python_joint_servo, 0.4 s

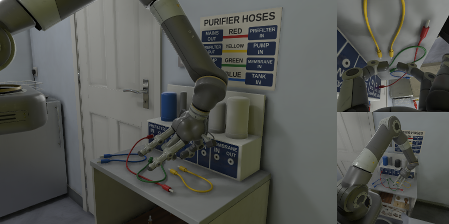R joints 7 51 -18 101 -117 -64 -37, 544 -86 66, -9 43 -90, -100 1 10, 18, tips 0 -22 158, 30 124 157, 0 20 160, -30 125 156. Torso joints 830. Camera 40 -728 394, 57 79 -21, 81 -59 0
arm.servo_j([0.131, 0.889, -0.320, 1.769, -2.044, -1.122, -0.652])
arm.gripper.move(0.018)
arm.move_thumb(0.000, -0.022, 0.158)
arm.move_index(0.030, 0.124, 0.157)
arm.move_middle(0.000, 0.020, 0.160)
arm.move_ring(-0.030, 0.125, 0.156)
torso.move(0.830)

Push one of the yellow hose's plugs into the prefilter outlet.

arm.servo_j([0.132, 0.904, -0.319, 1.761, -2.041, -1.114, -0.660])
arm.move_index(0.030, 0.125, 0.157)
arm.move_ring(-0.030, 0.126, 0.156)
